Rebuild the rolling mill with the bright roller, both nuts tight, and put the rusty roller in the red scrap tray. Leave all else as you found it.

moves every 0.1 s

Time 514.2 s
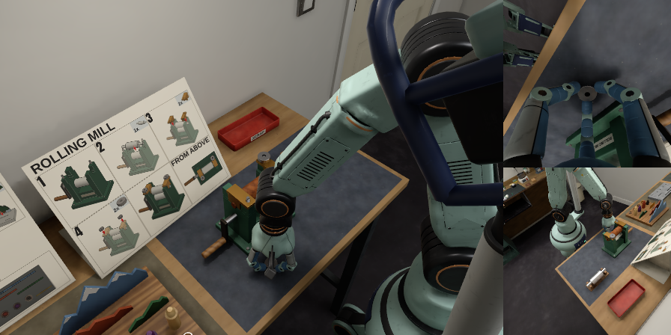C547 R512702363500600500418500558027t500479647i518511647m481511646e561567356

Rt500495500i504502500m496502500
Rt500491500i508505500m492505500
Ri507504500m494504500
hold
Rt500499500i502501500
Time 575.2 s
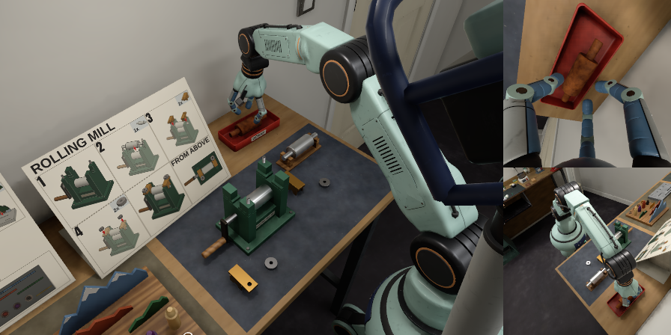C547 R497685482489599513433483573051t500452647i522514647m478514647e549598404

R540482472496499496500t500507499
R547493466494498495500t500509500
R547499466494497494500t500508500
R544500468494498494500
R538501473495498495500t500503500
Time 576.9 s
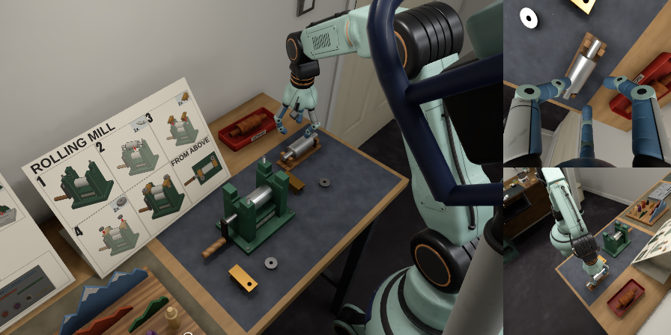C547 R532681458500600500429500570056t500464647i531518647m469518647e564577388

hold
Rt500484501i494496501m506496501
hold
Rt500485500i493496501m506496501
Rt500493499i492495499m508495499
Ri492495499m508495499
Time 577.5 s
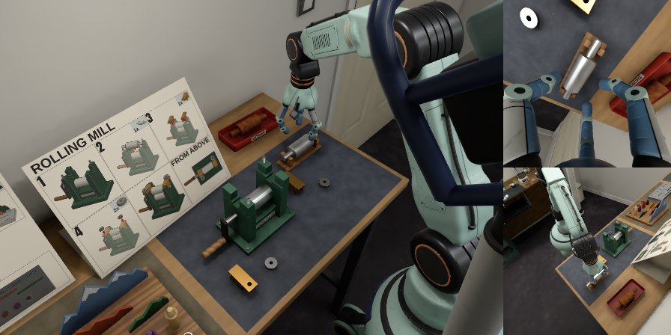C547 R532681458500600500429500570056t500447647i524514648m476514648e564577388

hold
Ri497498499
hold
hold
R500512500
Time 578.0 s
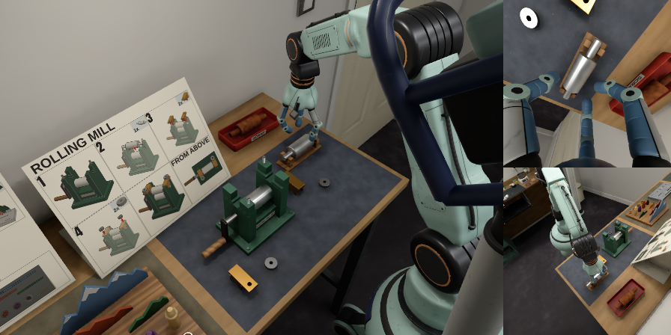C547 R532682458500600500429500570048t500446647i518510646m482510647e564577388

R500523500500501500500
R500526501
R500524501
R500521500
R500515499
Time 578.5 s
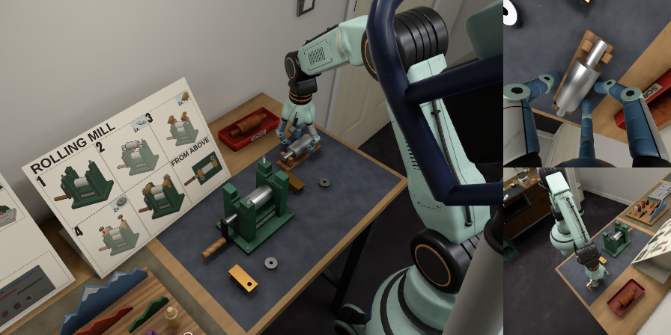C547 R532694458501600500430501571048t500446647i518510646m482510647e562581393

R500508500
hold
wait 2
Rt500505500i496498500m505497500
hold
Rt500505500i496498500m505497500
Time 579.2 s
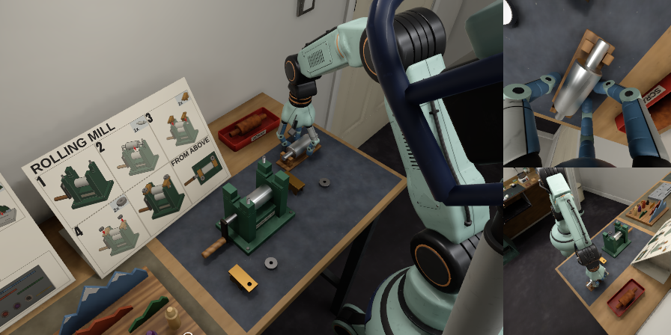C547 R532696458500600500429500571044t500448647i517510647m484509647e561582394

Rt500505500i496498500m505497500
Rt500505500i496498500m505497500
Rt500505500i496498500m506497499
Rt500505500i496497500m506496499
Rt500499500i500499500m506496499
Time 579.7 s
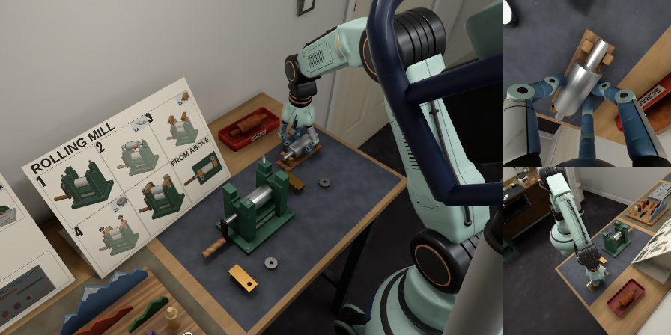C547 R532696458500600500429500571032t500454647i512507647m490507648e561582394

Rt500499500m506495499
Rt500506499i494496497m506495496
R500500499t500515498i484491491m513490490
Rt500523495i477486484m520486483
Rt500523494m520485482
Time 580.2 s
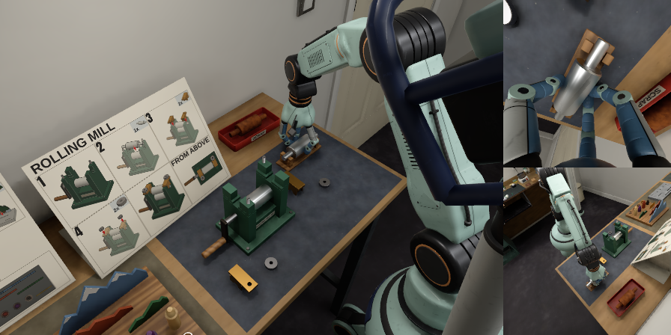C547 R532696458500600500429500571024t500456647i506506645m495505646e561582394

Ri479486484m522485482
hold
hold
R500492500
R500484499
R500472499
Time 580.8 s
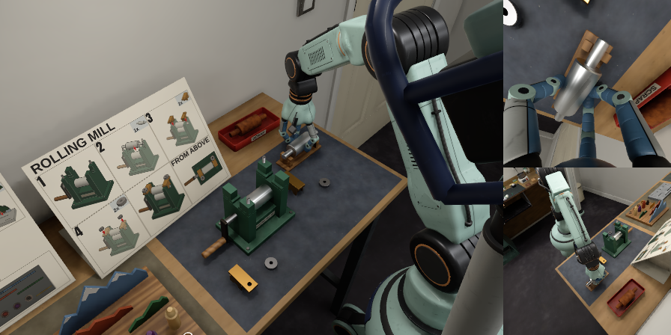C547 R532692458500600500429500571023t500456647i506505645m495505646e562581392

R500460497
R498451490
R496447479
R494449469
R492451461
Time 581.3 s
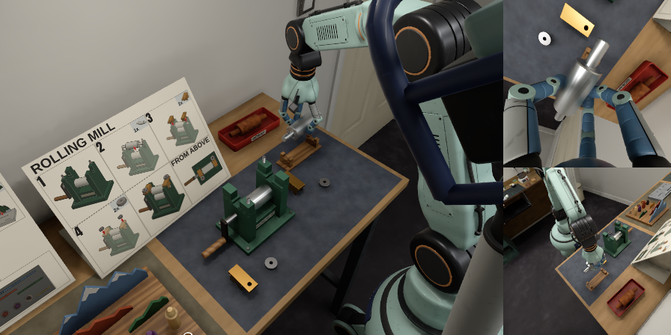C547 R530667447500600501430499571023t500456647i506506645m495505646e567571378

R489455456499500500500
R485460453
R478473452
R470485451
R465493451
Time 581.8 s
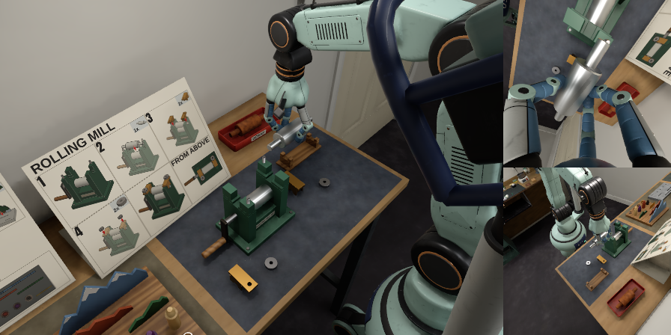C547 R518653422500600501430499571023t500456647i506505645m495505646e574564360

R463497450
R467498455
R470499461
R475504468
R482509476
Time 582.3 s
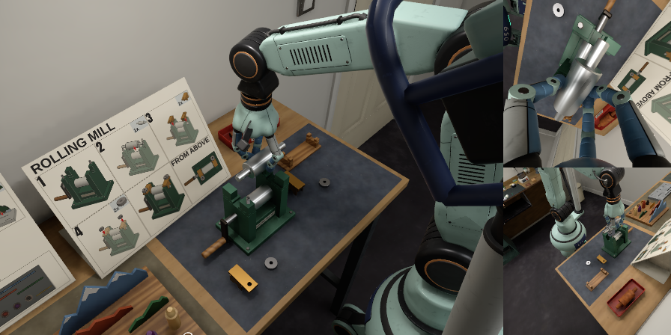C547 R502654400500600501430499571023t500456647i506505645m495505646e573563357

R490512486
R496512495
R499507500
hold
hold
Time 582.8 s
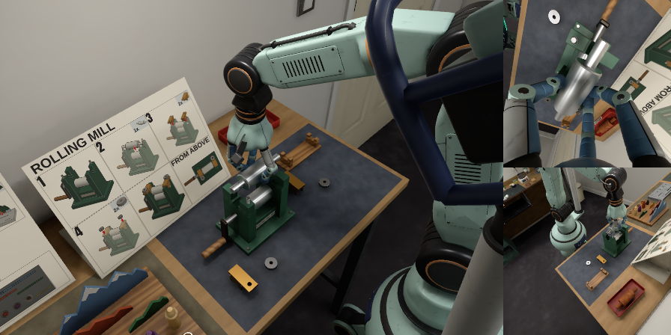C547 R500659398500600501430499571023t500456647i506505645m495505646e571564358

hold
hold
R501506500
R502515500
R502518500499500499500
R501517500
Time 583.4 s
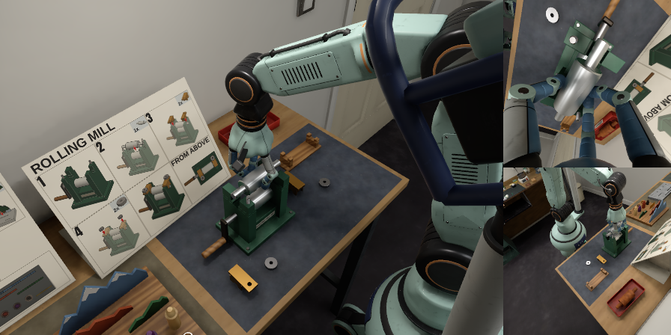C547 R500665398500600500430500571023t500456647i506505645m495505646e569565359

R500515500
R500510500
R500504500
hold
hold
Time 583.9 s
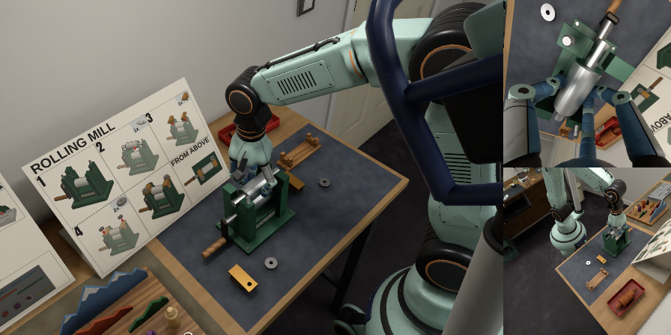C547 R500671398500600500429500571023t500456647i506505645m495505646e567566360

hold
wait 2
R501499500
R501501500
R500503500
R500503500
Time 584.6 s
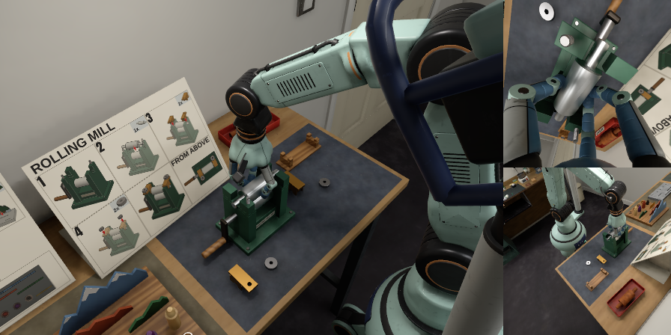C547 R500673398500600500430500571023t500456647i506505645m495505646e566566361

R500502499
R501503499
R500497500
R501497500
hold
hold
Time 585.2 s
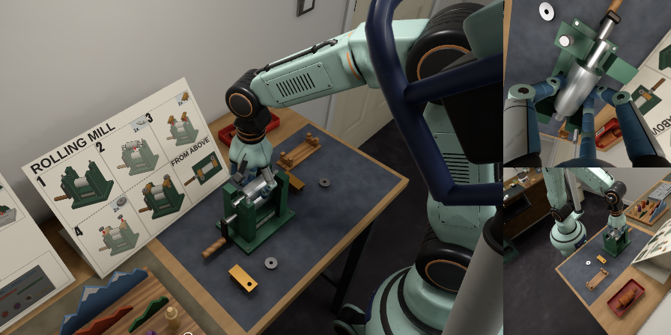C547 R500673398500600500429500571023t500456646i506506645m495506646e566566361

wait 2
R500500500500500500500t500498500i498496498m505494495
Rt500483499i508502501m494501500
R501500499t500481499m494501500
Rt500481499m493502501
Rt500499500i506502502m492501501
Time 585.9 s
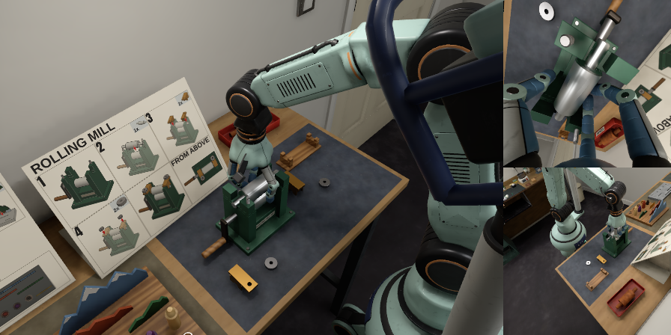C547 R500673398500600500430500571043t500438646i512508646m490507646e566566361

Rt500508500i506501502m491499500
Rt500511501i506500503m491499500
R500500500i500499500m493498500
Ri497499499m495499501
Rt500501500m499498502
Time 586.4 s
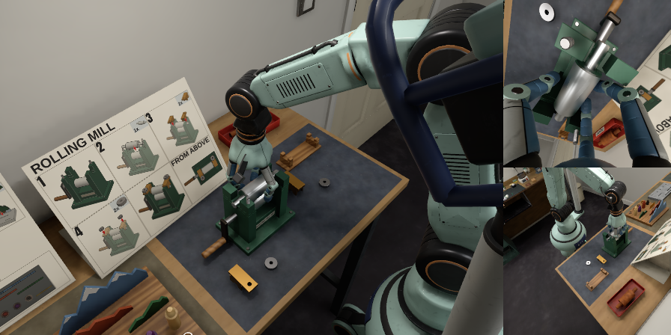C547 R500673398500600500429500571045t500446647i517508648m483508646e566566361

Ri497499499m504498501
Rm506498501
R501498500m508499500
R500484499i498500499m508499498
R500468496500501500500i497499499m506499497
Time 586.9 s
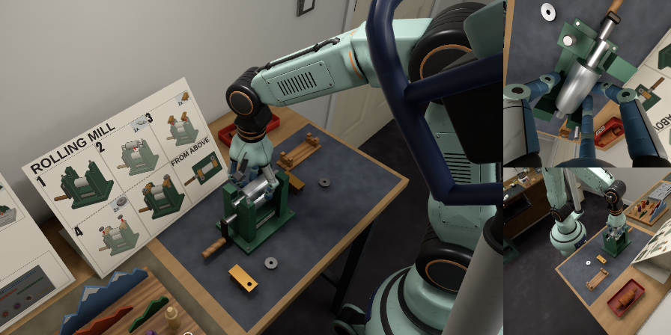C547 R500670398500600500430500571038t500447646i514508647m490508648e567565360

R499459484500507500500i498499499m500500498
R497458470500516500500i500499500m496501499
R495472454500530500500i501500500m495501501
R494487440499543500500m496500501
R494498436499548500500
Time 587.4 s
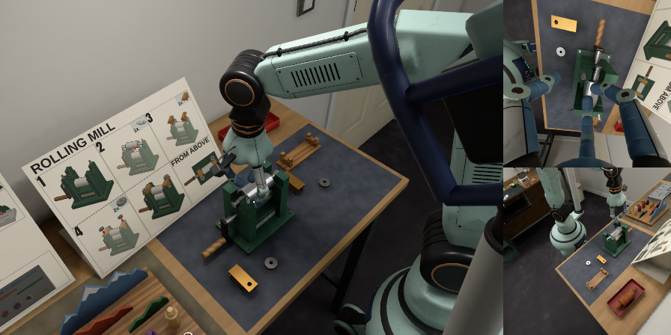C547 R498653379500600501466499594038t500447646i513507646m488507646e577562353

R494505436499550500500
R495523446498550500500
R496541458498551501500m499501500
R497550478499546501500
R499554493499540500500
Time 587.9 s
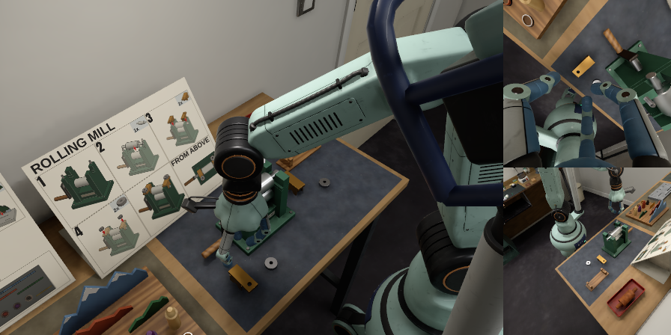C547 R496665354500600501547499588039t500447646i513507646m487507646e573563352

R500549500499524500500
R500540500
R500529500
R501520500
R501510500
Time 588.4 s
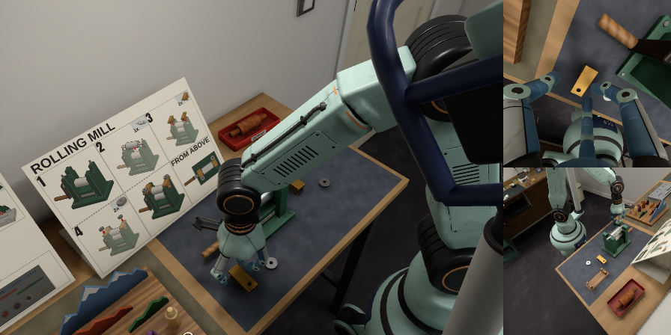C547 R496687353501600500571499571040t500447646i513507646m486508646e561566353

R500504500
hold
hold
hold
Rt500513500i521513500m479512500
hold
